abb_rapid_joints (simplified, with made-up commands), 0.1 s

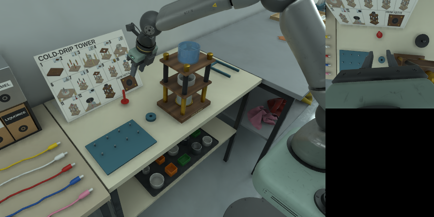R joints -12 36 19 81 155 -44 -150, 661 258 226, 38 6 -92, 18 -98 0, 38. Torso joints 520. Base. Camera 28 672 690, 57 -49 -66, -65 -76 1
MoveAbsJ [-12.3,36.4,18.6,81.1,155.4,-44.2,-150.3], v10, fine, tool0;
g_MoveTo 38.2;
Set_torso [519.6];
Set_base [0.0,0.0,0.0];

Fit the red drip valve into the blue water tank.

MoveAbsJ [-8.5,47.8,26.9,69.1,148.6,-51.2,-149.5], v500, fine, tool0;
